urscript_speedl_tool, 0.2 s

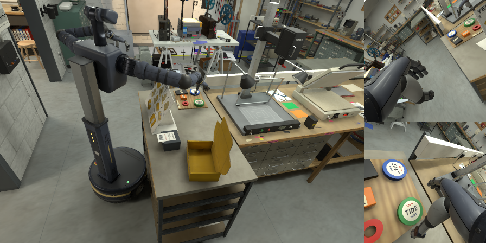R 218 877 1477, 0 100 0, 66 0 75, 96, tips 15 -20 119, 21 113 119, 4 115 121, -13 115 117, -28 112 96. L -450 660 1712, 16 99 6, -93 17 -32, 44, tips 15 -17 124, 21 -76 125, 4 -76 125, -13 -76 121, -28 -79 110. Base. Camera 1860, 5 63 77, 100 -8 0

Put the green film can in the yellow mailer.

speedl(in_tool([-0.007, -0.006, 0.064, 0.00, 0.00, 0.00]), a=5) # right
rq_move(0) # right
set_thumb([0.000, 0.000, 0.000]) # right
set_index([0.000, 0.000, 0.000]) # right
set_middle([0.000, 0.000, 0.000]) # right
set_ring([0.000, 0.000, 0.000]) # right
set_little([0.000, -0.006, 0.006]) # right
speedl(in_tool([0.000, 0.000, 0.000, 0.00, 0.00, 0.00]), a=5) # left
rq_move(140) # left
set_thumb([0.000, 0.000, 0.000]) # left
set_index([0.000, 0.000, 0.000]) # left
set_middle([0.000, 0.000, 0.000]) # left
set_ring([0.000, 0.000, 0.000]) # left
set_little([0.000, 0.000, 0.000]) # left
set_base([0.000, 0.000, 0.00])
